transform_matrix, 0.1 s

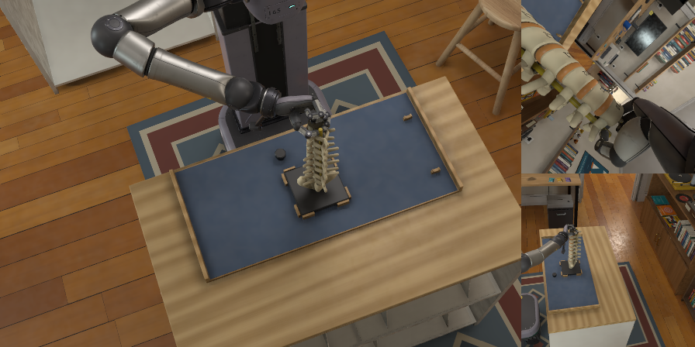R 511 -47 1150, 96 27 -11, -26 96 4, 0, tips 14 29 90, 16 44 92, 6 38 53, -9 37 47. Base. Camera 1182 -318 2475, -43 8 -90, 33 94 -7
matrix: -0.120 -0.262 0.958 0.511 0.008 0.964 0.265 -0.047 -0.993 0.040 -0.113 1.150; gripper: 0.000; thumb: 0.014 0.029 0.090; index: 0.016 0.044 0.092; middle: 0.006 0.038 0.053; ring: -0.009 0.037 0.047
base: 0.000 0.000 0.000

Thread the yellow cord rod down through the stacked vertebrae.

matrix: -0.120 -0.262 0.958 0.512 0.008 0.964 0.265 -0.047 -0.993 0.040 -0.113 1.150; gripper: 0.003; thumb: 0.014 0.026 0.090; index: 0.016 0.047 0.092
